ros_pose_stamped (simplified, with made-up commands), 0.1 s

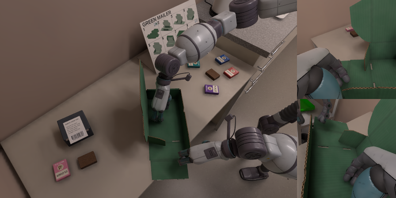R 795 25 829, -16 -9 -98, 49 86 -15, 47, tips 21 24 153, 30 91 155, 6 92 155. L 696 237 856, 19 -33 -92, -91 -42 -4, 46, tips 21 -25 153, 30 -91 155, 6 -91 154. Base. Camera 870 528 1628, 0 -59 -81, -100 0 0
right_pose: {position: {x: 0.7946, y: 0.0246, z: 0.8290}, orientation: {x: -0.257, y: -0.962, z: 0.063, w: 0.064}}
right_gripper: {position: 0.0466}
right_thumb: {thumb_x: 0.0208, thumb_y: 0.0243, thumb_z: 0.1530}
right_index: {index_x: 0.0297, index_y: 0.0910, index_z: 0.1547}
right_middle: {middle_x: 0.0059, middle_y: 0.0916, middle_z: 0.1546}
left_pose: {position: {x: 0.6958, y: 0.2369, z: 0.8560}, orientation: {x: 0.825, y: -0.531, z: 0.173, w: 0.089}}
left_gripper: {position: 0.0458}
left_thumb: {thumb_x: 0.0214, thumb_y: -0.0249, thumb_z: 0.1534}
left_index: {index_x: 0.0301, index_y: -0.0911, index_z: 0.1550}
left_middle: {middle_x: 0.0061, middle_y: -0.0911, middle_z: 0.1545}
base: {forward: 0.0000, left: 0.0000, turn_left: 0.000}

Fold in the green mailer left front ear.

right_pose: {position: {x: 0.7944, y: 0.0228, z: 0.8192}, orientation: {x: -0.258, y: -0.961, z: 0.072, w: 0.071}}
right_gripper: {position: 0.0522}
right_thumb: {thumb_x: 0.0209, thumb_y: 0.0244, thumb_z: 0.1531}
right_index: {index_x: 0.0298, index_y: 0.0909, index_z: 0.1547}
right_middle: {middle_x: 0.0049, middle_y: 0.1029, middle_z: 0.1579}
left_pose: {position: {x: 0.7288, y: 0.2379, z: 0.8549}, orientation: {x: 0.852, y: -0.486, z: 0.177, w: 0.080}}
left_thumb: {thumb_x: 0.0209, thumb_y: -0.0245, thumb_z: 0.1528}
left_index: {index_x: 0.0301, index_y: -0.0913, index_z: 0.1550}
left_middle: {middle_x: 0.0061, middle_y: -0.0912, middle_z: 0.1545}
